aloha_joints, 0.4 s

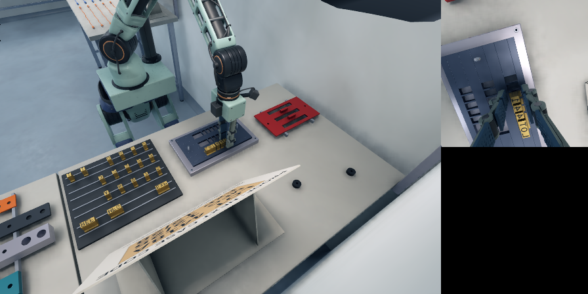R joints -53 36 -43 103 29 54 87, 488 168 45, 0 -1 -100, 100 0 0, 28. Torso joints 313. Base. Camera 920 -140 618, -54 36 -76, 54 84 1
[-0.924, 0.620, -0.755, 1.792, 0.509, 0.934, 1.520, 0.21, 0.313, 0.000, 0.000, 0.000]

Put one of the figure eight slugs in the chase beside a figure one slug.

[-0.923, 0.567, -0.785, 1.792, 0.467, 0.977, 1.517, 0.21, 0.313, 0.000, 0.000, 0.000]
